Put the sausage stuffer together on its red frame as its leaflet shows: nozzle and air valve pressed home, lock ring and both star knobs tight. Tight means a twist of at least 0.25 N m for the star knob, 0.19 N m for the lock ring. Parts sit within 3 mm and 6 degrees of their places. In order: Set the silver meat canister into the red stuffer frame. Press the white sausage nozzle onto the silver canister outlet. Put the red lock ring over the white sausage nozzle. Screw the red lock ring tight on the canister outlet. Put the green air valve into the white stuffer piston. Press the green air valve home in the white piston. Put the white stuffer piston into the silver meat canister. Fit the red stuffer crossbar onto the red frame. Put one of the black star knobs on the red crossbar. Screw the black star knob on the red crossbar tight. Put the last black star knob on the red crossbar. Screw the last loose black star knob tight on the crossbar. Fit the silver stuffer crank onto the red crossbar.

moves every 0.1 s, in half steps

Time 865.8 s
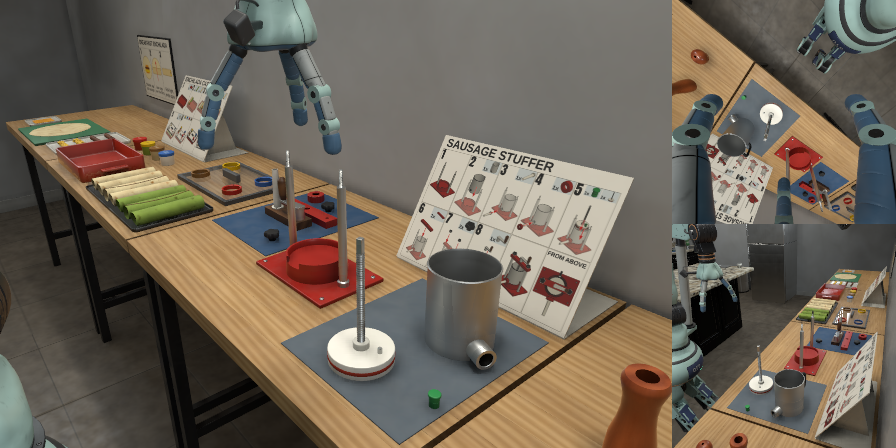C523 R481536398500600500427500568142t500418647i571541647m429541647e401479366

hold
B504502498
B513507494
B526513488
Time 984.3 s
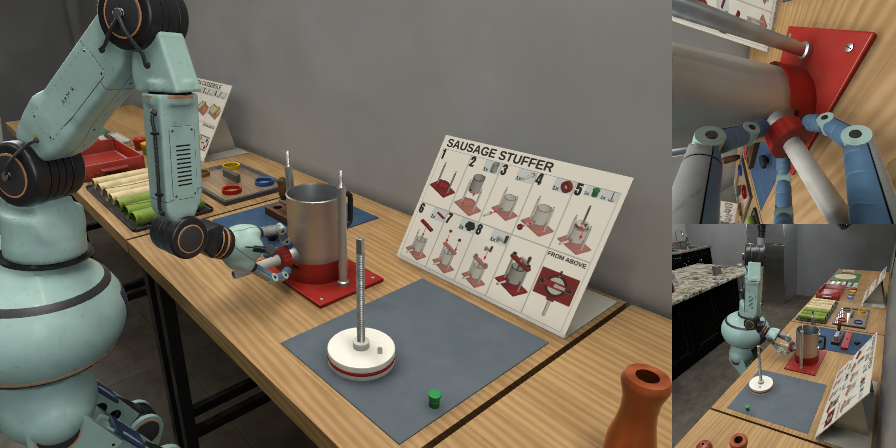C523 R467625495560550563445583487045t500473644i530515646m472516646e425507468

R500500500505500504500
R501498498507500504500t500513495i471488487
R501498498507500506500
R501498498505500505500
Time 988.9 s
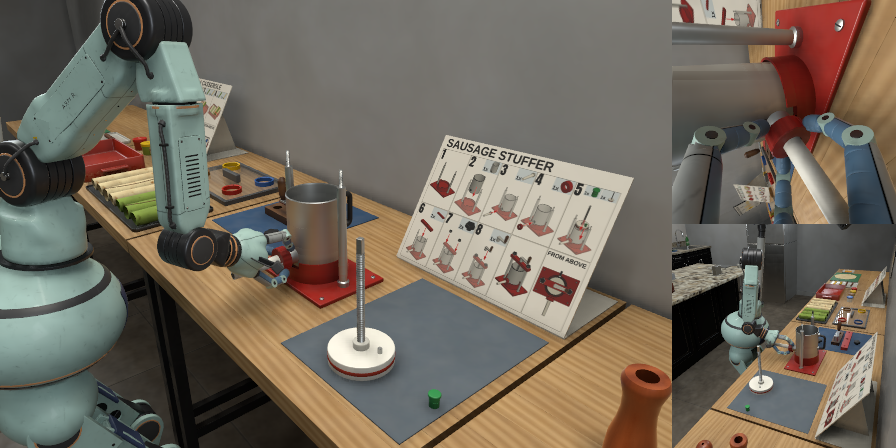C523 R467625495552545572433575501045t500473644i530515646m472515646e427511464

Rt500499500i500500501m500501500
Rt500497500i502501500m498502500
R500500500500500500500i502501500m498501500
hold
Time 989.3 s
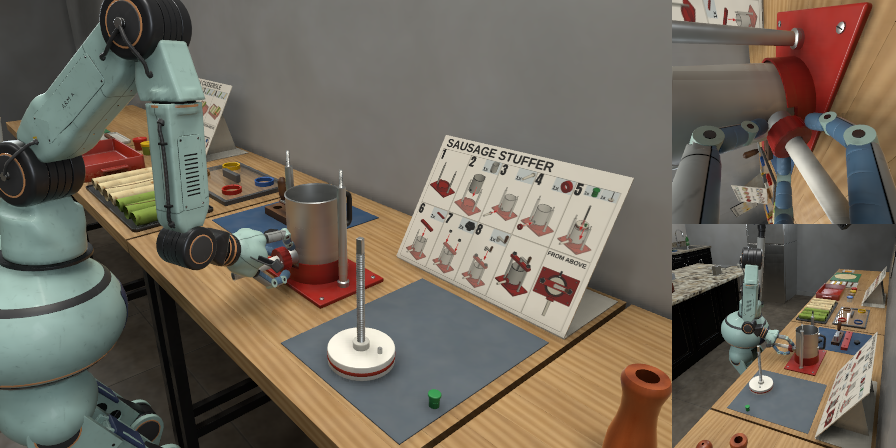C523 R467625495553546571434575501052t500470644i533517647m470517646e426511464

Rt500499500
Ri499500499
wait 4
R499502502
hold
hold
hold
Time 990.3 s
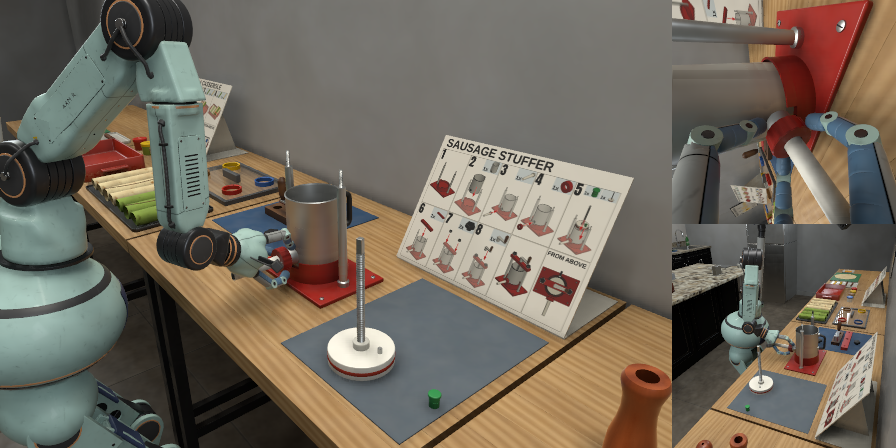C523 R467625495553546572434575501052t500470644i533517646m470517646e427511464

R494494490
R487486480
R478472469498498501500i499500500
R474460461493494502500t500498501i498500501
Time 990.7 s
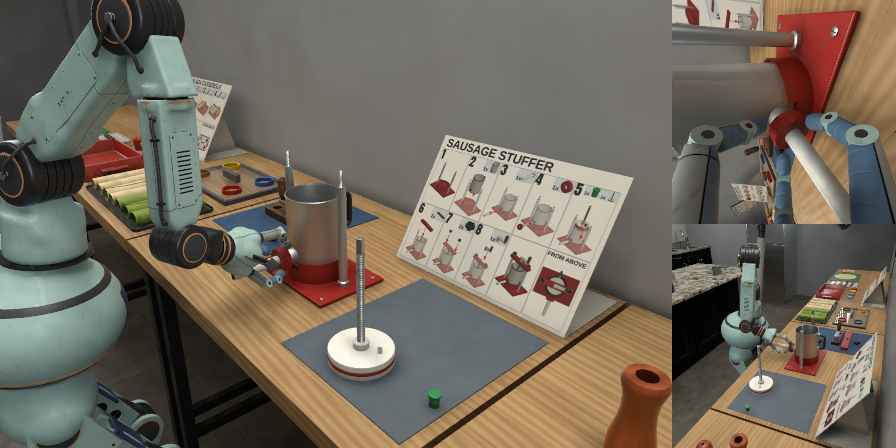C523 R464622491553546571434575500052t500470644i532517646m470517646e423508462

R480454461489486503500t500496501i499500501m499501500
R492450469487480503500t500501502i496499501m504498500
R503450474482474503500i496498500
R510448478480472505500t500503501i495498500
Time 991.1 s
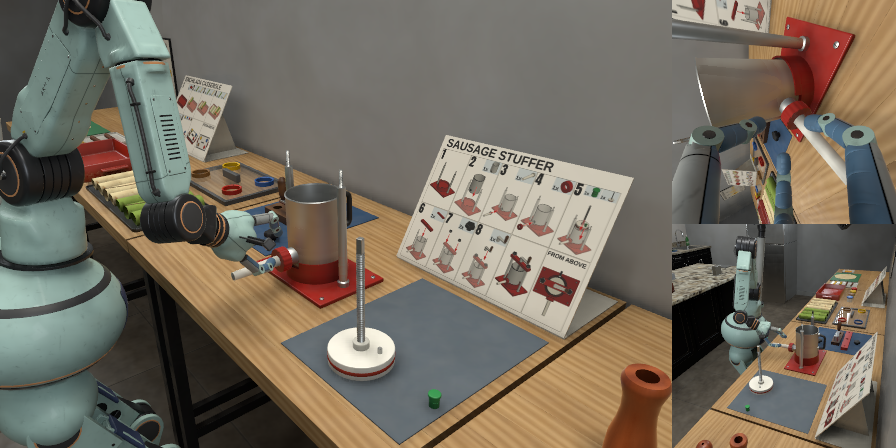C523 R461611484542554573434573483049t500469646i529517647m472516646e412498464

R513448477480472505500t500504500i495498500m504498500
R513450475480472505500i495498500m504498500
R517454469480472505500t500503499i496498499m504498499
R520458466480474505500t500510497i488493496m512493496
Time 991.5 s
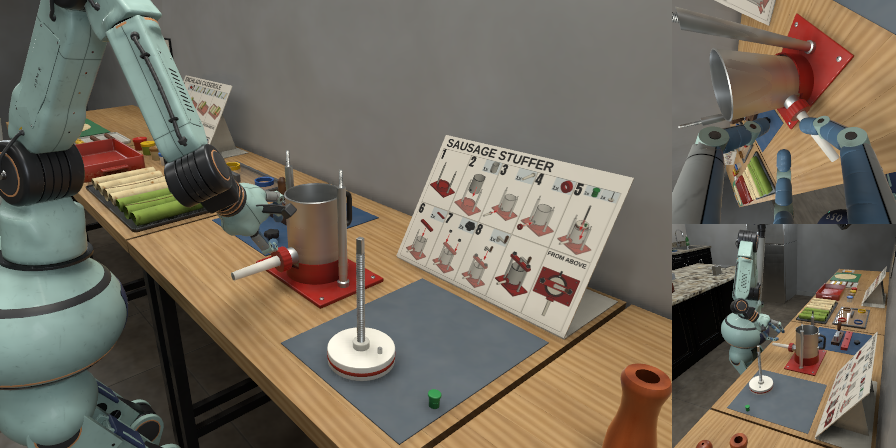C523 R464601478525567570438566459039t500473646i524514647m476514646e406492469

R525462463480474505500t500503499i496497498m504498499
R531464463480472505500t500507498i491495497m508495497
R533464464480472505500t500494502i505503502m495503502
R533466466480472505500
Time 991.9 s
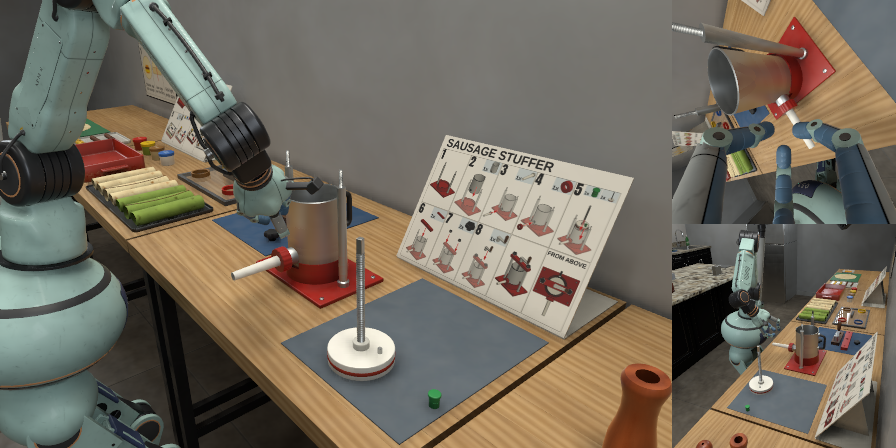C523 R470593469509578562446556437024t500479645i517510644m483510644e407493470

R531466465480472505500t500494502
R529464463480474505500
R527464464480474505500
R527466464480472505500
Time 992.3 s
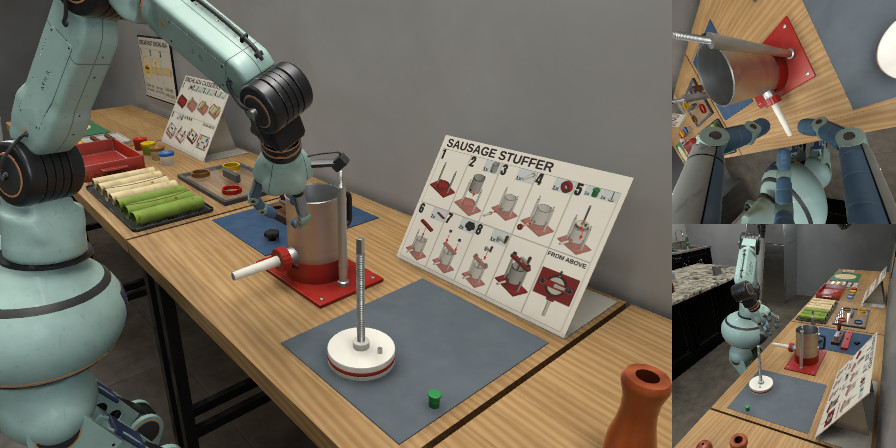C523 R475586462496585552457545422037t500473646i523513646m477513646e411496470

R527466464480472505500
R529466464480472505500
R530464467480474505500
R530464467480474505500
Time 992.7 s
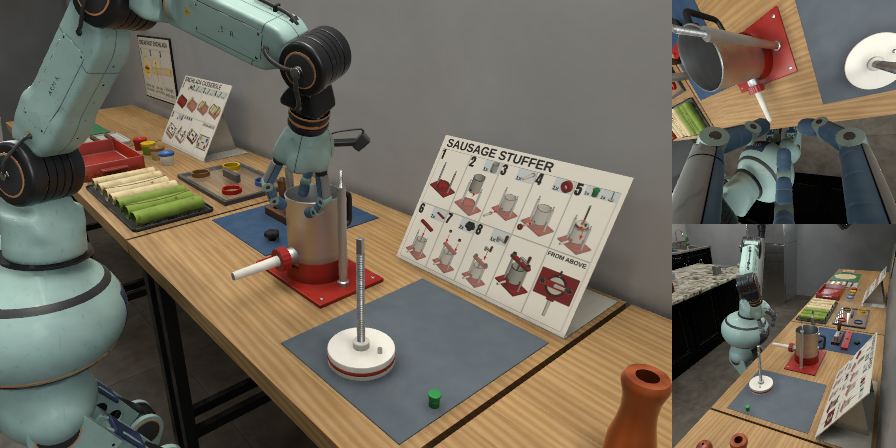C523 R482578453483592534476530408037t500473646i523513646m477513646e417500469

R528466466480474505500
R526472468482476503500
R517480476487482503500
R510486486491488502500
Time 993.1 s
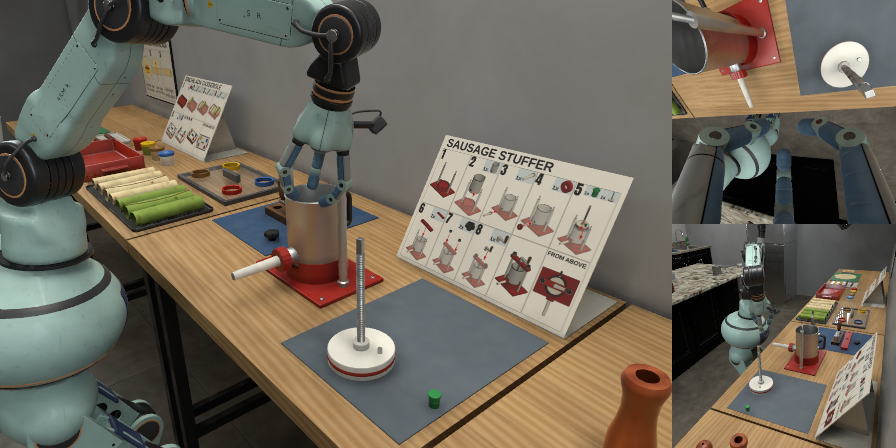C523 R487572446476595519492517402037t500473646i523513646m477513646e422505468

R504492493
hold
hold
hold
B500499500
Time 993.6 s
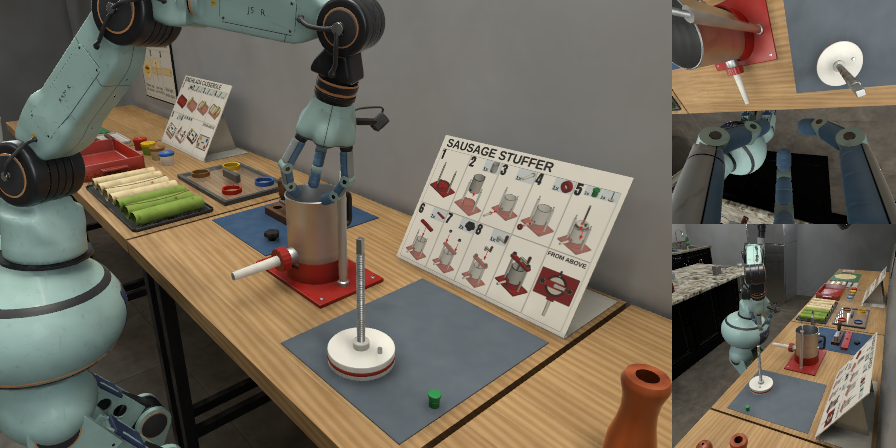C523 R487571445475595516494515401037t500473646i523513646m477513646e423506468

B501495500
B501488500
B502482500
R503502497 B502477500
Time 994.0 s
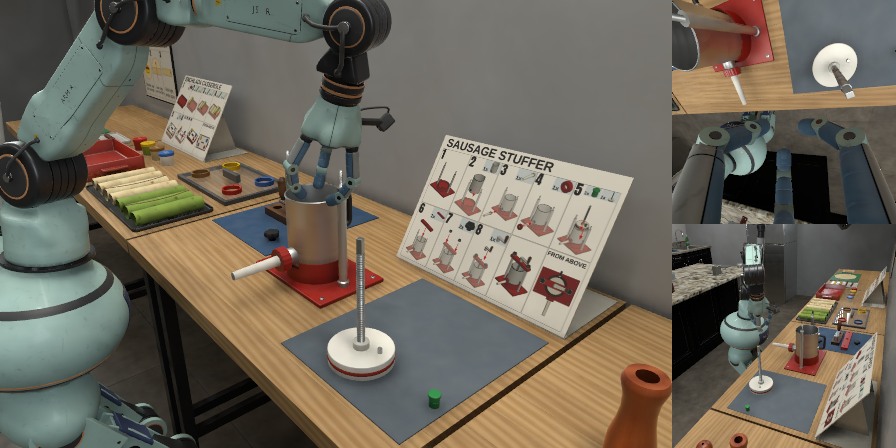C523 R490571442475596516494515401037t500473646i523513646m477513646e426506465

B502472500
B503469500
B503467500
B503465500
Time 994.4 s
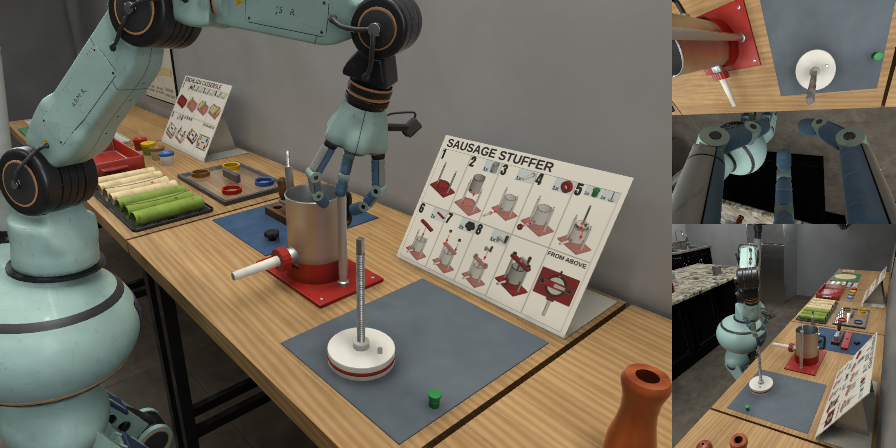C523 R500571433475596516494515401037t500473646i523513646m477513646e435506455

B504465500
B504465500
B503467500
B503471501
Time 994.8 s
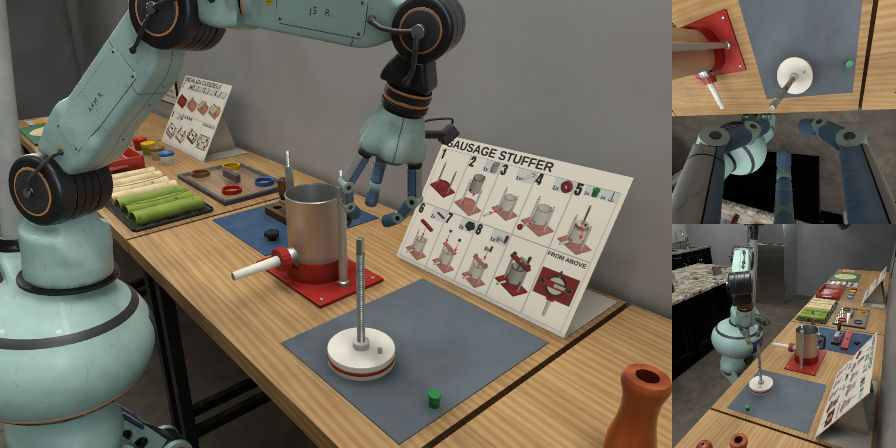C523 R511571422475595516494515401037t500473646i523513646m477513646e445506444

B502474501
B502479500
B502484499
B501489500
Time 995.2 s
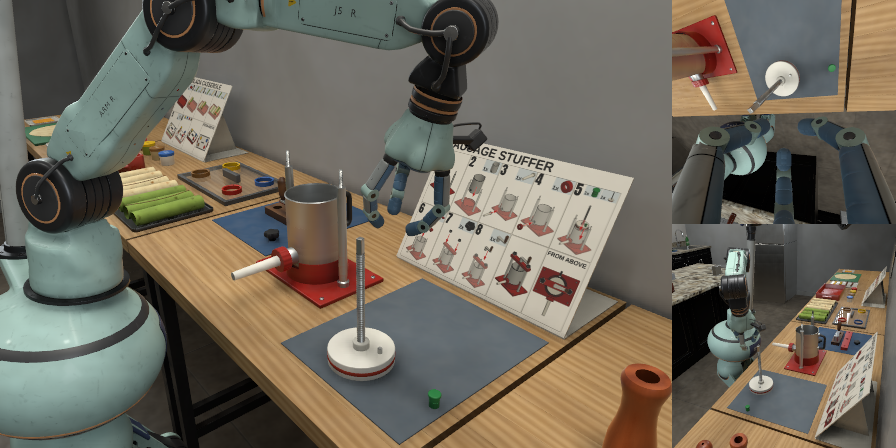C523 R517571415475595516494515401037t500473646i523513646m477513646e452506438

hold
hold
hold
hold
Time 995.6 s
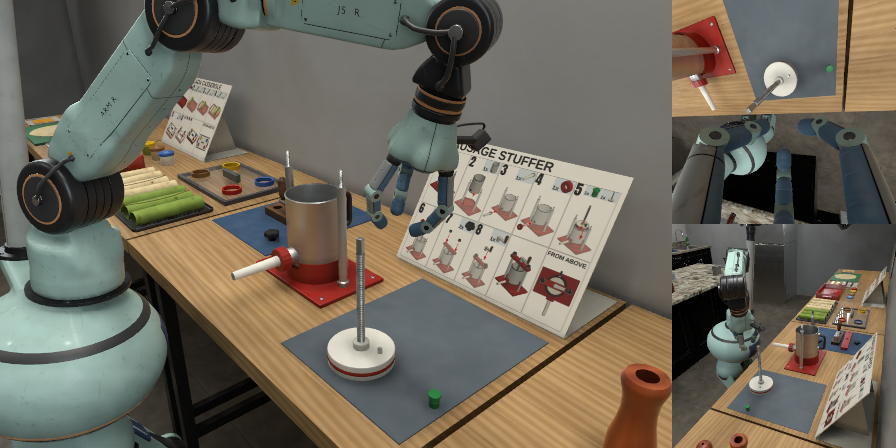C523 R518570414475596516494515401037t500473646i523513646m477513646e453506437

hold
hold
hold
hold
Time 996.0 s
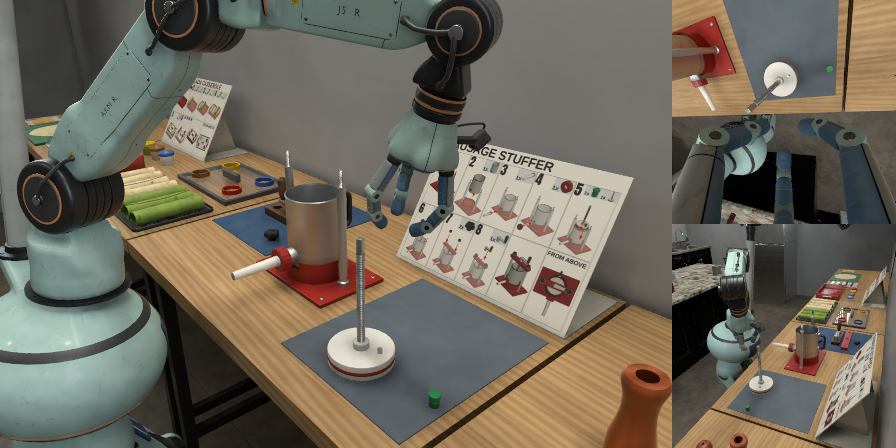C523 R518571414475595516494515401037t500473646i523513646m477513646e453506437

R502506499
R505514495
R510524493
R515532492
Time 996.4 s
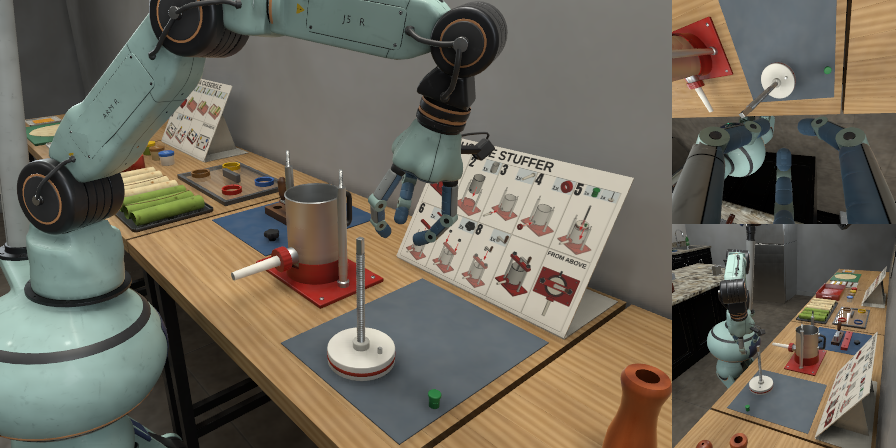C523 R519574413475595516494515401037t500473646i523513646m477513646e454507436

R518544487
R520554481
R523562477
R527568479
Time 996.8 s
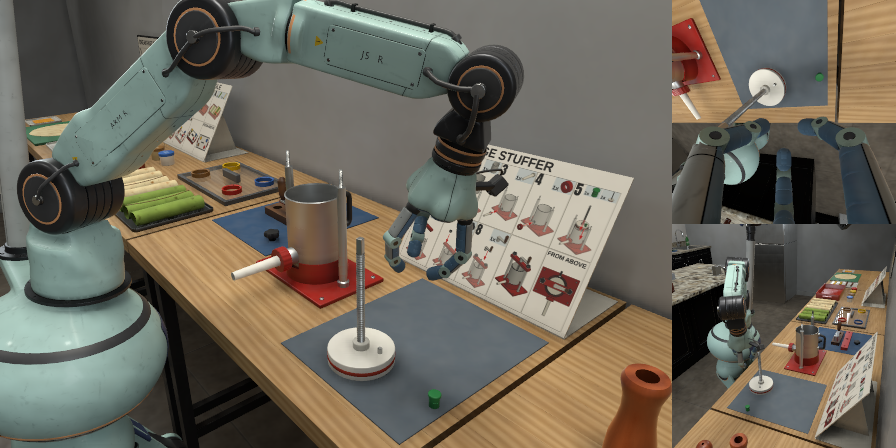C523 R524586409475595516494515401037t500473646i523513646m477513646e460514433

R527572479
R524578480
R519580485
R515582490
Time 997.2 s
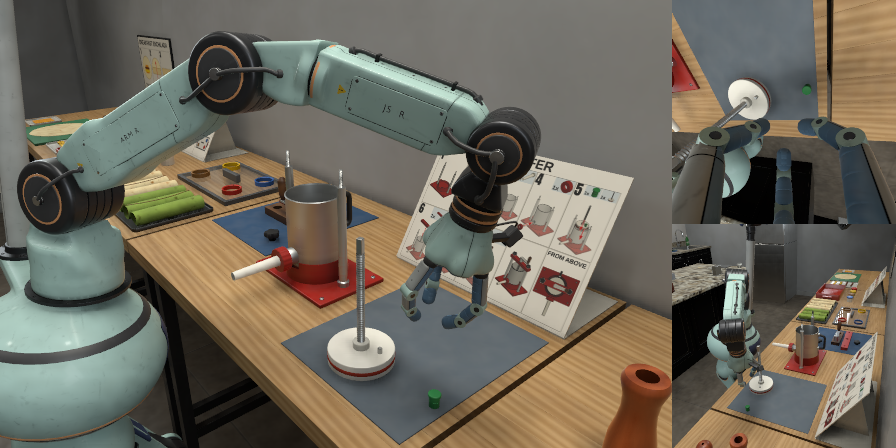C523 R529603405475595516494515401037t500473646i523513646m477513646e466525429

R512582495
R509582496498498499500
R505580497
R501580498500500500500
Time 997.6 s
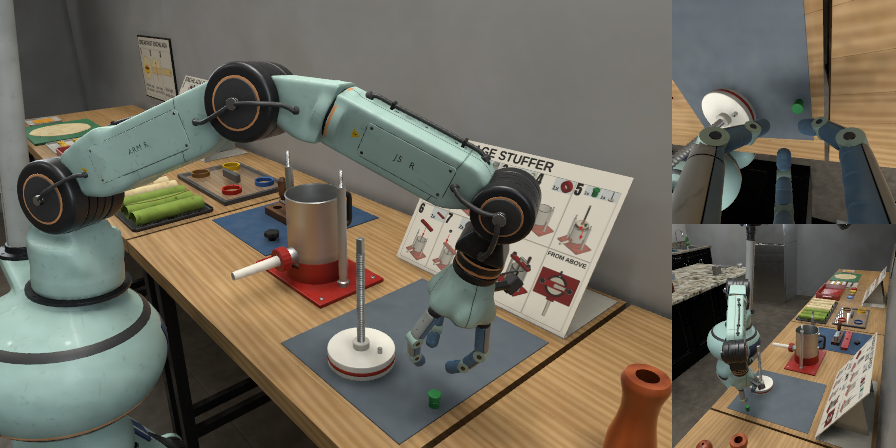C523 R531621404474595516495515401037t500473646i523513646m477513646e470533427

R501572498
R502562499
R504550499
R504542499
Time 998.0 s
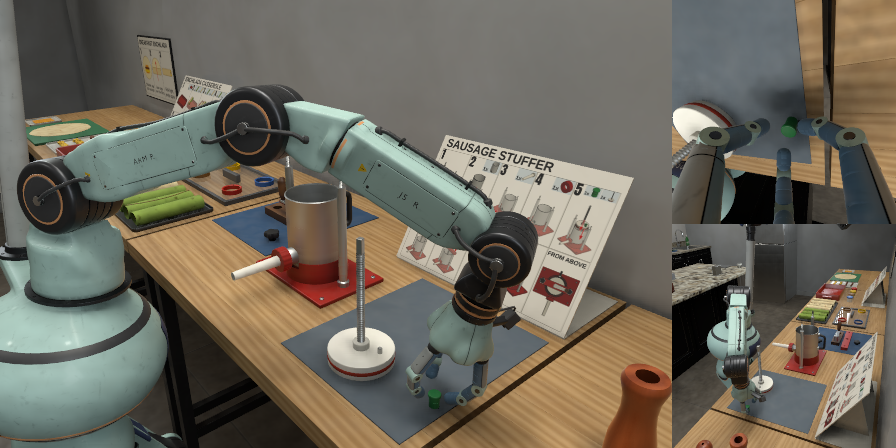C523 R531633404474595516495515401037t500473646i523513646m477513646e473541426

R502530499
R500520500
hold
hold
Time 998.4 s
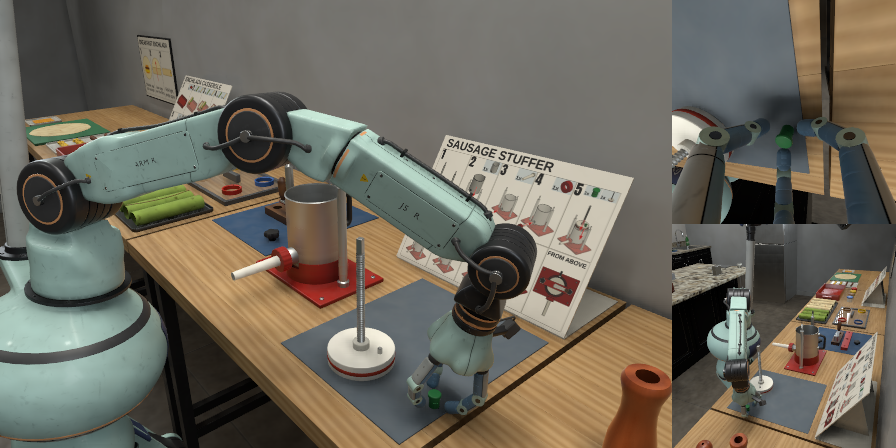C523 R531637404475595516495515401036t500473646i522513645m477513646e474543426

Ri502501501
Ri502501502
Rt500505500i499499502m503498501
R498500499
R499498498t500505500i498498501m504498500
Rt500502499i497498499m503498499
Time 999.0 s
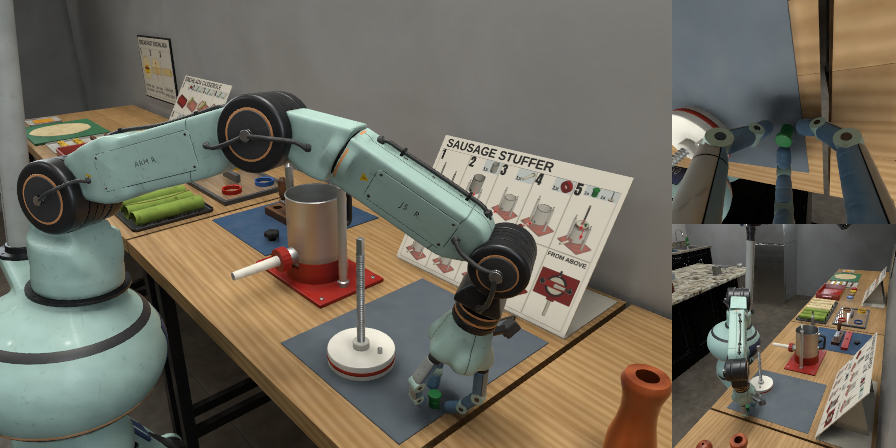C523 R531637404475595516495515401031t500478646i521512647m480511647e474543426

Rt500508497i489494495m510494495
R500502500t500513495i483491492m517491492
R500504500t500510496i487493494m513493494
Rt500512495i486492492m515492492
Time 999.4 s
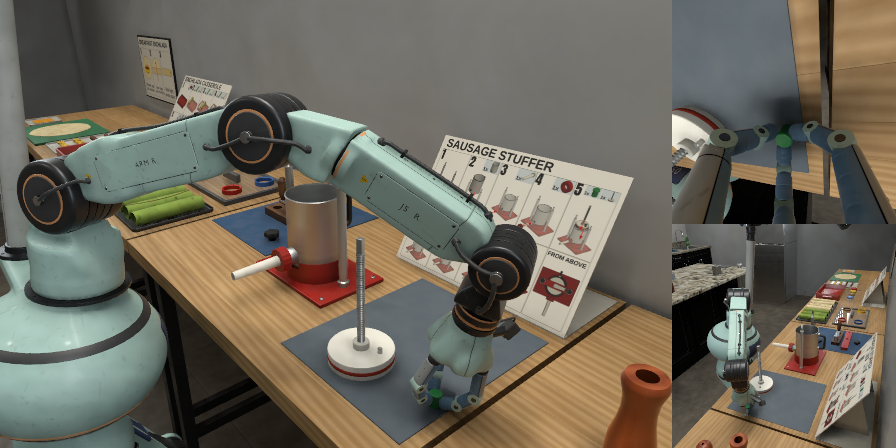C523 R531637404474595516495515401014t500484644i513507643m488507643e474543426

Rt500514493i484490490m516490490
hold
Rt500513493i484491490m516490490
hold
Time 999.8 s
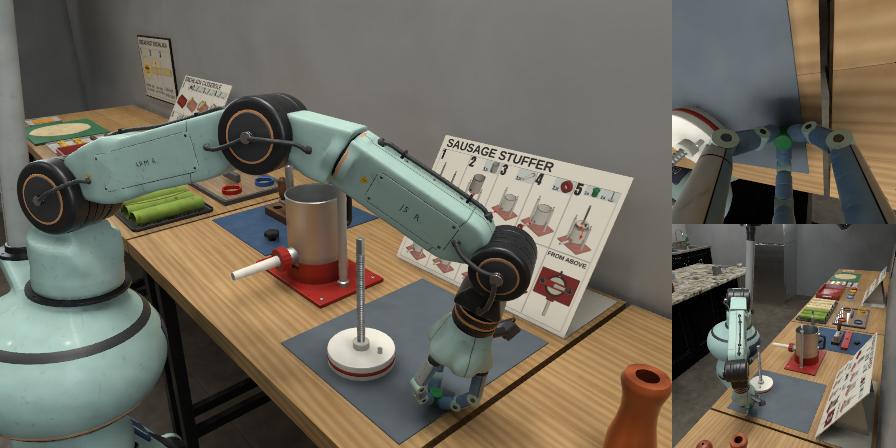C523 R531638404474595516495515401010t500486644i511506643m489506643e474544425

hold
R500496500
R500490500
R500482500
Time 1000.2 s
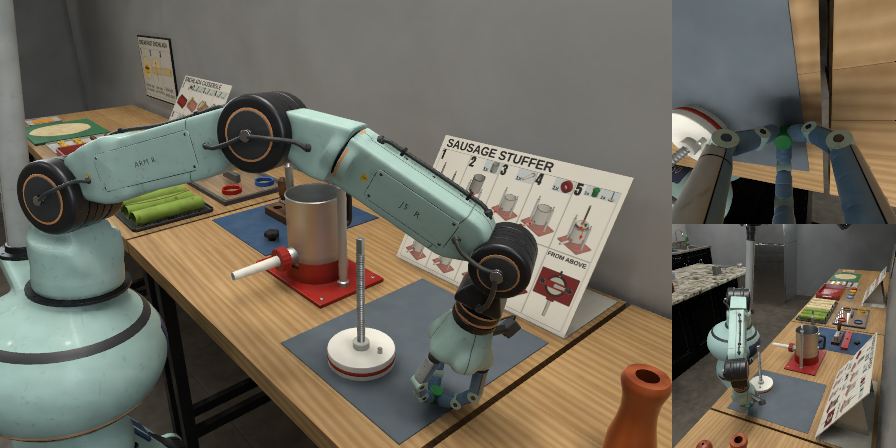C523 R531636404474595516495515401010t500486644i511506643m490506643e474543426

R497478503
R493472509499500498500
R491470516
R485468525499500498500
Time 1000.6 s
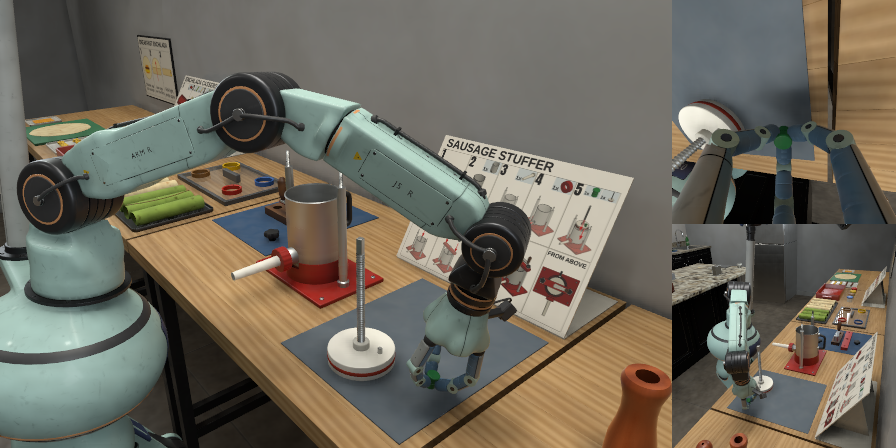C523 R530630406476596515495514401010t500486644i511506643m490506643e472537427

R479468531497500497500
R474470538495500495500
R471476544495500495500
R468484547497500495500
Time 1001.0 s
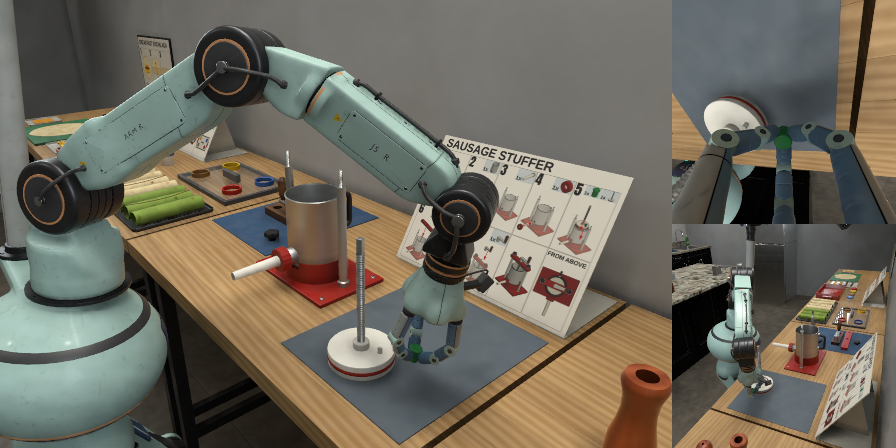C523 R524625415480597512496511401010t500486644i511506643m490506643e467523434

R464492546497500495500
R466496540
R469496535499500498500
R473498528
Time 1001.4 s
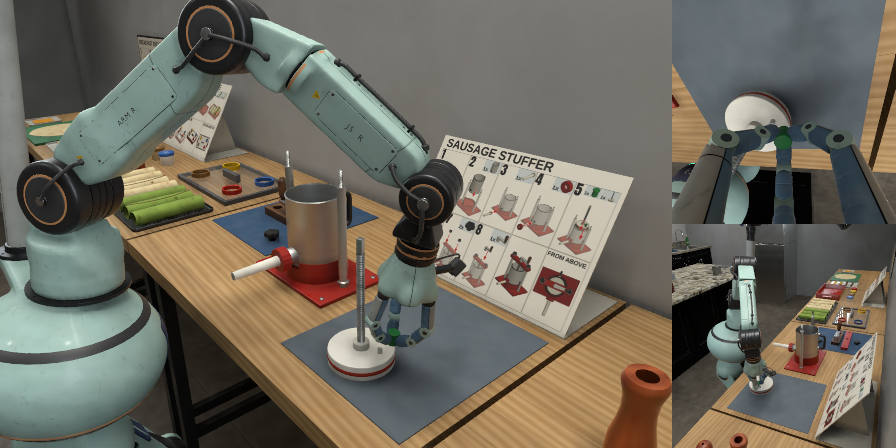C523 R517624423483598511496510401010t500486644i511506643m490506643e461513440

R479500521
R488502513500502500500t500514493i485491491m515490491
R491502508
R495502505500500500500
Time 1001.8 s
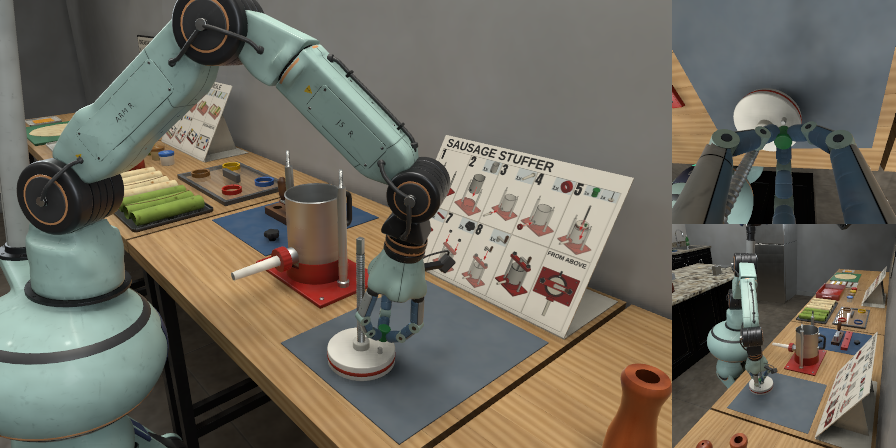C523 R514624426483598511495510401010t500486644i511506643m489506643e459511442

hold
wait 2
R500502500
R499506504
R496508505
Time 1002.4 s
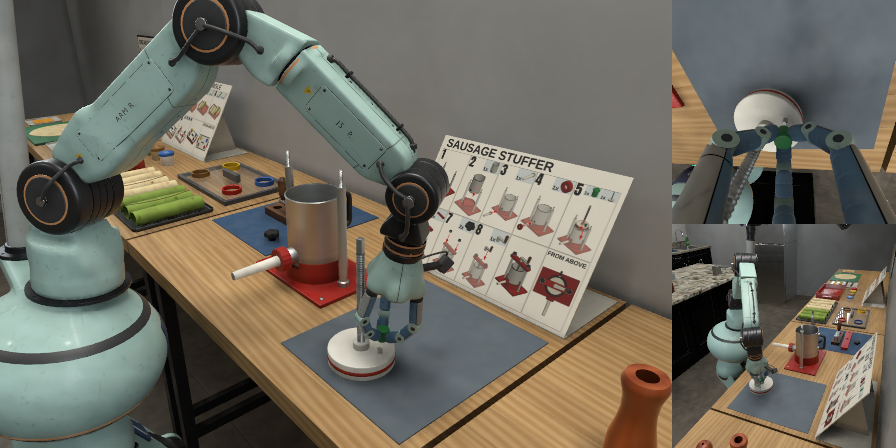C523 R514625426483598511495510401010t500486644i511506643m489506643e459511442

R499510502
R500510500
R500510500
R500508500
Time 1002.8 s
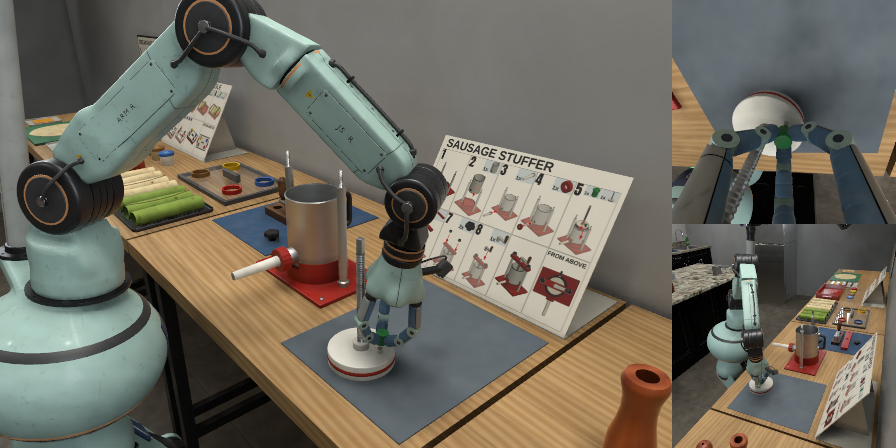C523 R513627426483598511495510401010t500486644i511506643m489506643e460512442

R500508500
R502508501
R502506501
R500504500
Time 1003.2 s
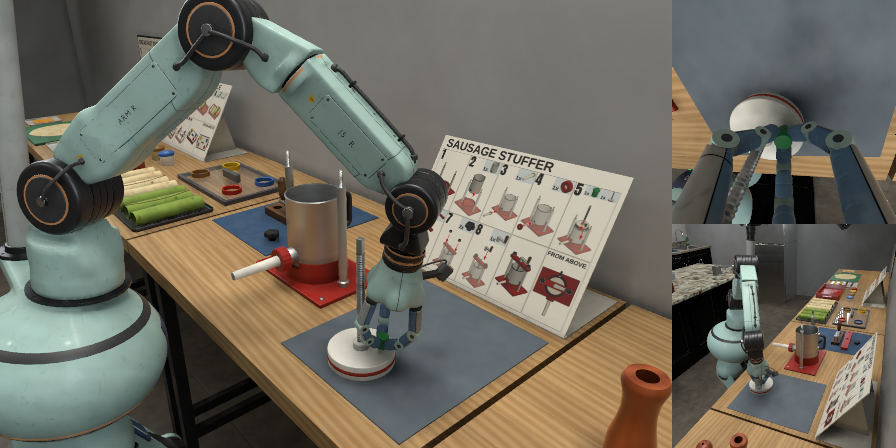C523 R514629426483598511495510401010t500486644i511506643m489506643e461512442

R500504500
hold
R500502500
R500504500
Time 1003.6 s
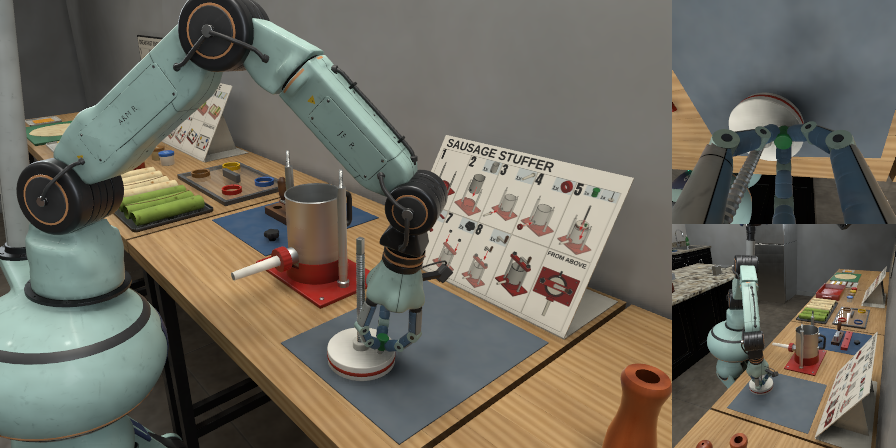C523 R514629426483598511495510401010t500486644i511506643m489506643e461513442

hold
R500500500
R500498500
hold
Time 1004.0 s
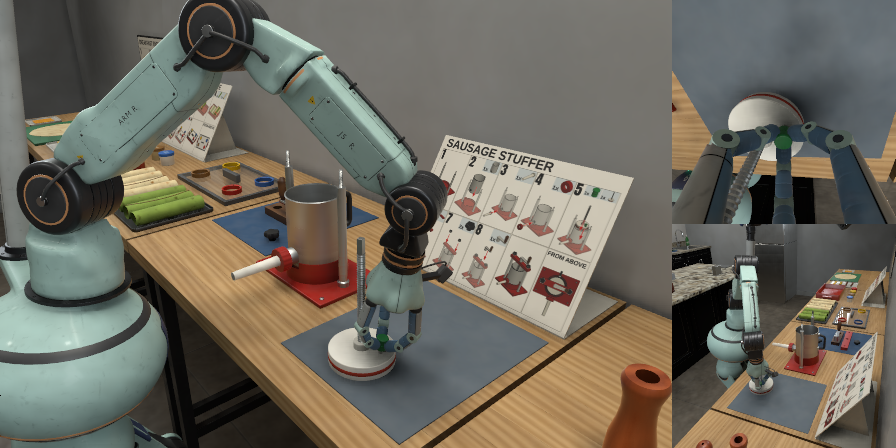C523 R514629426483598511495510401010t500486644i511507643m489506644e461513442

Ri486490491m515489489
hold
hold
hold
R500502500
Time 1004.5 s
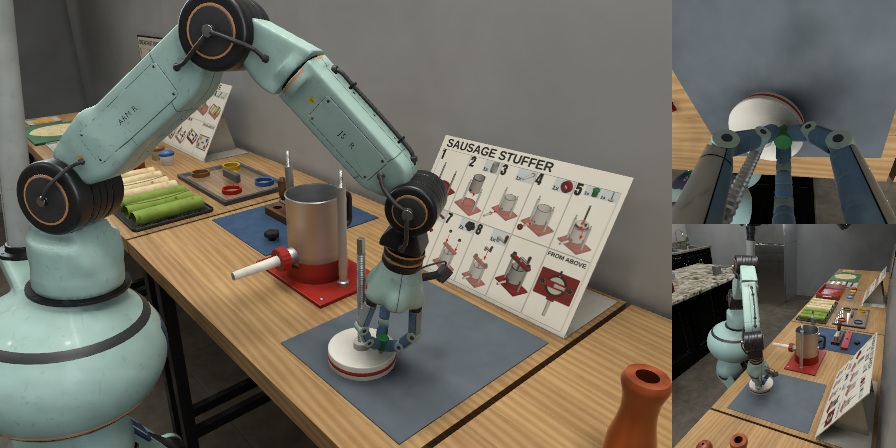C523 R514629426483598511495510401010t500486644i511506643m489506643e461513442

R500504500
R500506500
R500506500
R500506500
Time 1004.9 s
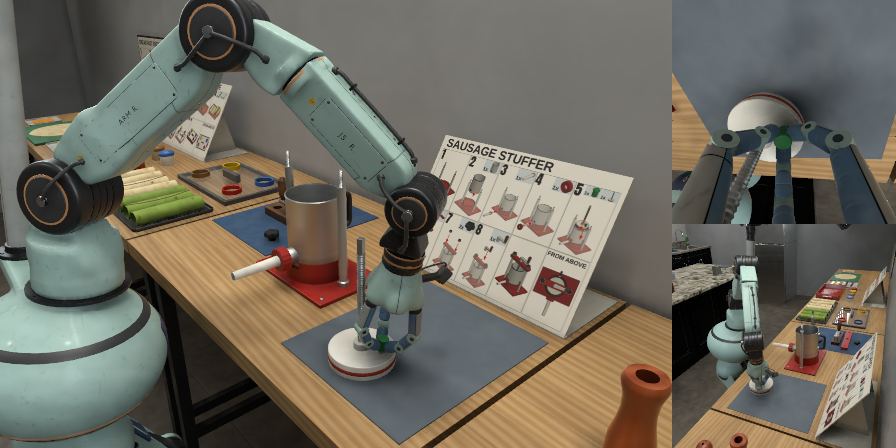C523 R514630426483598511495510401010t500486644i511506643m489505643e461513442

R500506500
R500506500
R500506500
hold
R500506500
hold
Rt501515491m515490490
hold
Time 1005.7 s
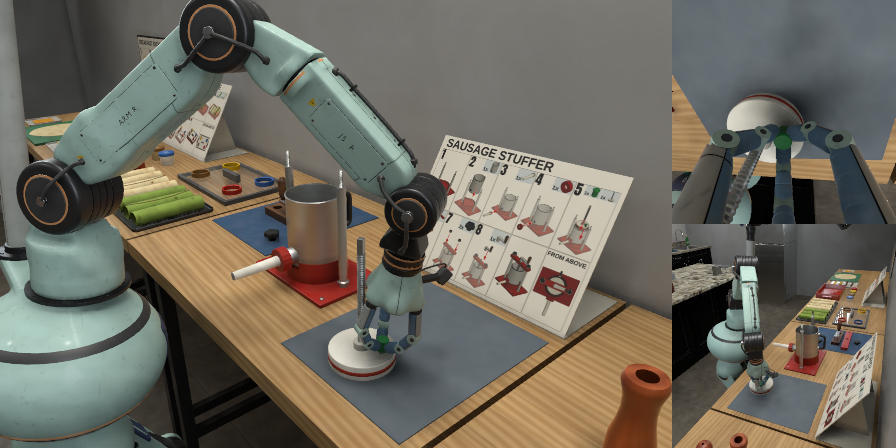C523 R514630426483598511495510401010t500486644i511506643m489505643e461513442

hold
hold
R498506499499500498500
R498506501
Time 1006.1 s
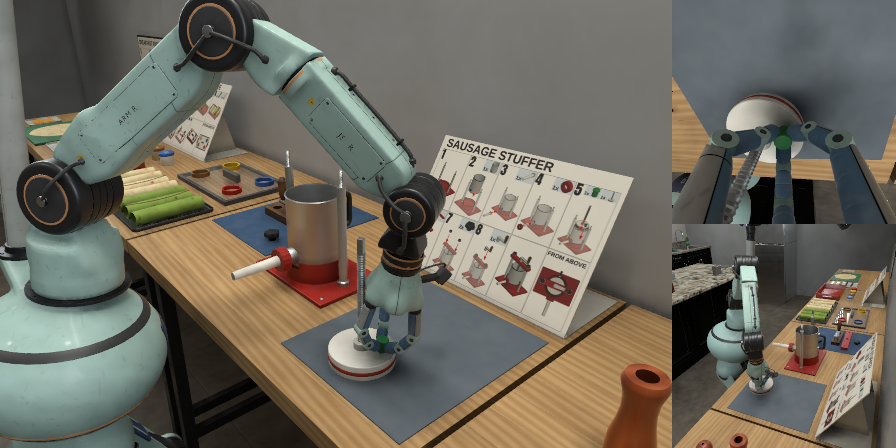C523 R514630426484598510495510401010t500486644i511506643m489505643e461513442

R498506501499500498500
hold
R498508499
hold
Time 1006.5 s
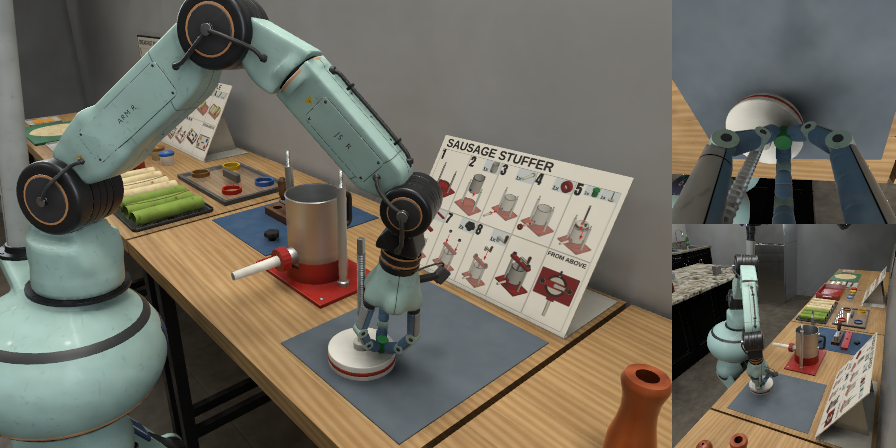C523 R513630426485598510496509401010t500486644i511506643m490505643e460512442

R498510499
R498512499
R496512499
hold
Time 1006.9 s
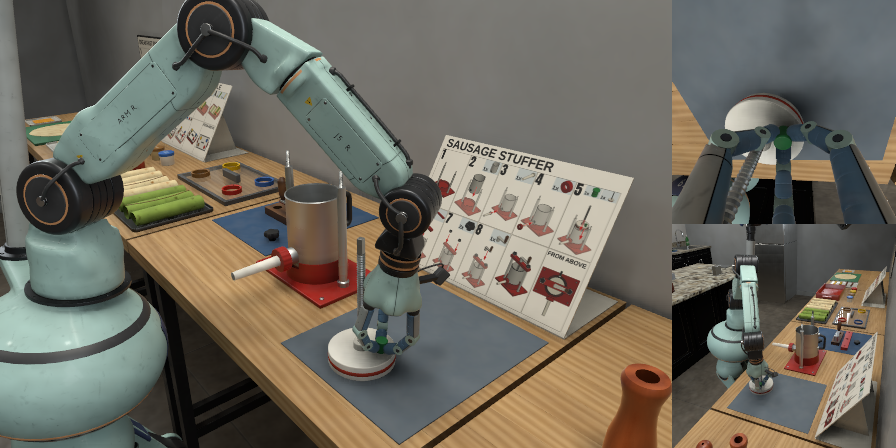C523 R513631426485598510496509401010t500486644i511506643m490505643e461512442

hold
R498510499
hold
hold
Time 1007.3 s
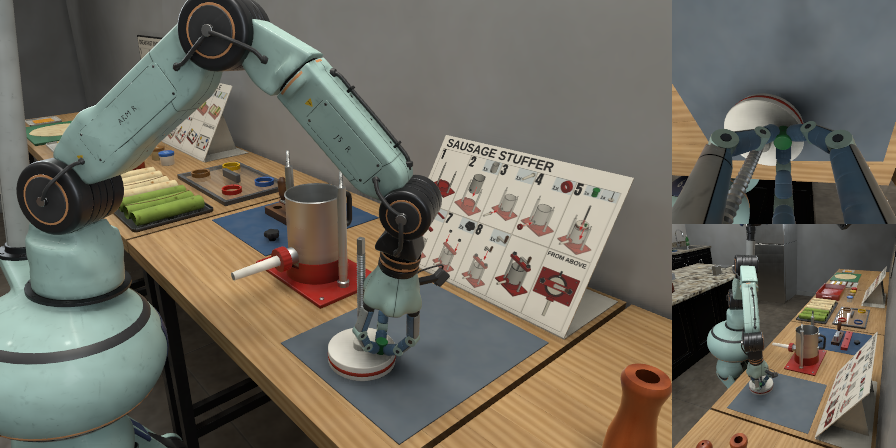C523 R513631426485598510495509401010t500486644i511506643m490505643e461513442

hold
hold
R498508499
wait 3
R501506498501500502500t500508497i493495497m508495496
R501504498501500504500t500501500i499500500m501500500
R501502498t500498500i502501500m498501500
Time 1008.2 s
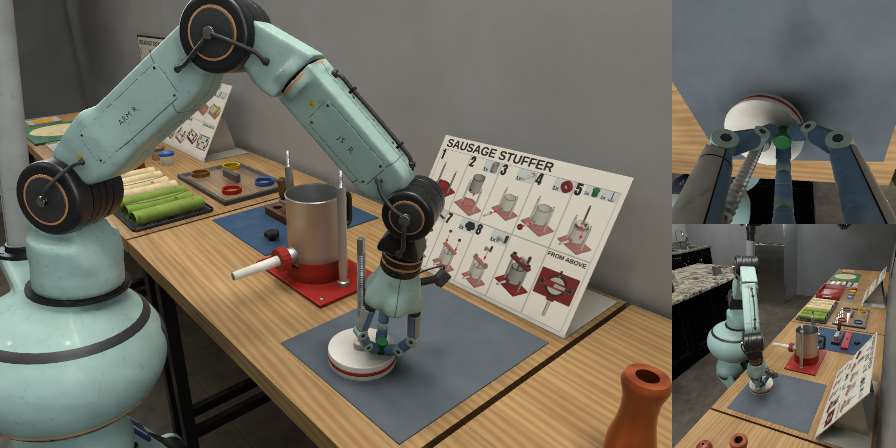C523 R513631426484598510495510401012t500484645i512506643m489506644e461513442

R500500500t500498500i502502500m498501500
Rt500498499
R500498500
R500492500502500501500i501500500
R500486500
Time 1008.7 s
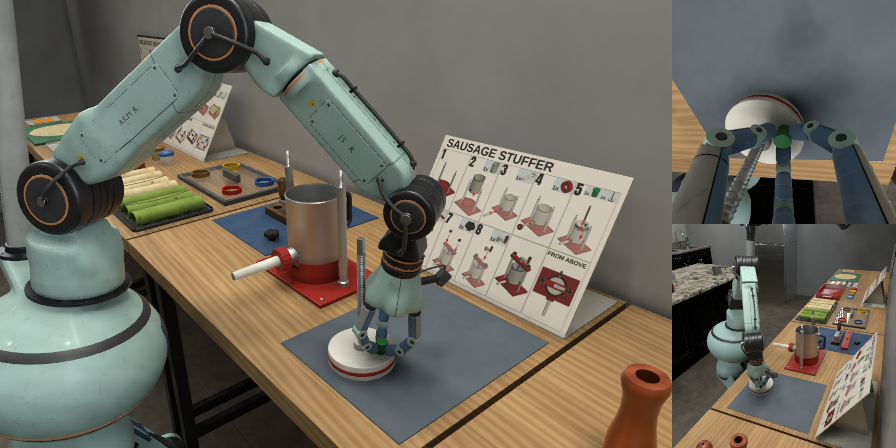C523 R513630426483598511495510401017t500482644i514508643m486507644e461513442

R502476501t500501500m500500499
R504466501
R509458496m498501500
R515456492t500497502i503502502m496503502
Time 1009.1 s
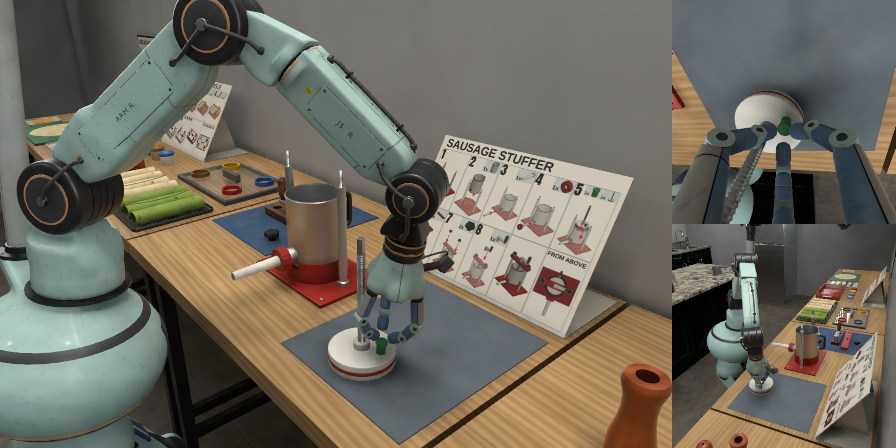C523 R514625426483598511495510401017t500482644i515508643m487507643e459510442

R510472493t500496502i504503503m495504503
R505490497t500495502i505503503m495503503
hold
Ri502502501m498501501
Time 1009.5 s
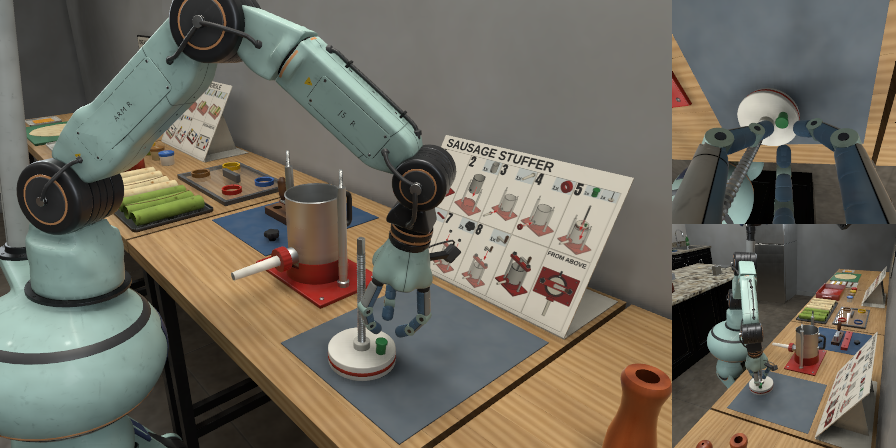C523 R516620425483598511495510401028t500478646i519510646m481510646e458510442

R500502500499500502500t500505500i495498500m505498500
R498502501501500502500t500511500i490495500m510495500
R497502503503500503500t500511500
R493504502505500505500t500502499i496498498m504497498
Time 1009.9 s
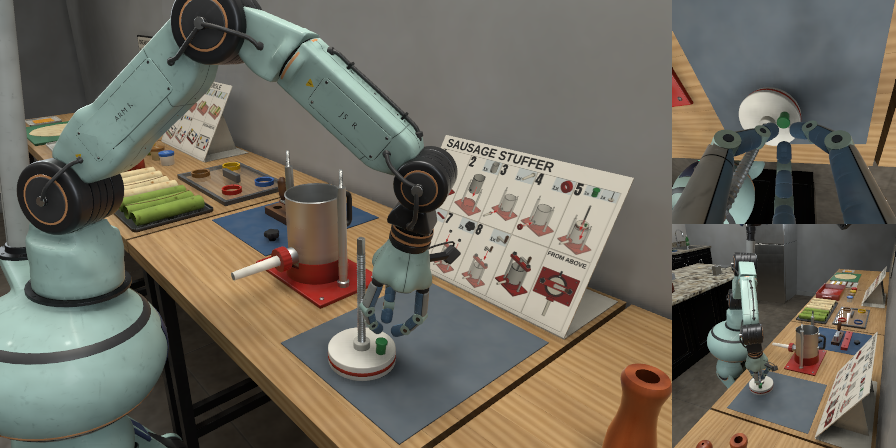C523 R515620425482598512495511401012t500486646i512507647m488507647e459510442

R491506504506500510500t500508496i488493493m512493493
R490508507506500510500t500503499i496498498m504497498
R488508507506500510500t500510496i489493494m511494494
R488506507507500510500t500513494i484491490m516491490
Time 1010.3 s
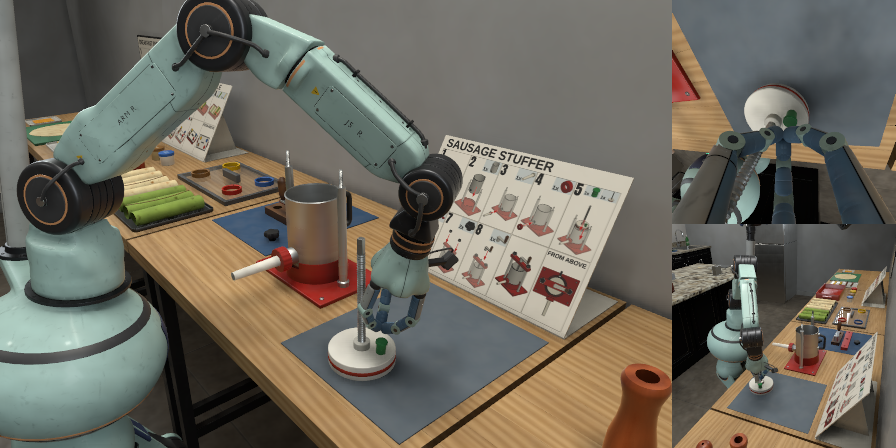C523 R513621427475596516494515401000t500491644i507504644m493503644e461513441

R488504505506500510500t500515492i481490487m519490487
R491504504504500507500t500497502i503502503m497503503
R495504503503500505500t500497501i502501501m499501501
Rt500495502i505503503m495503503
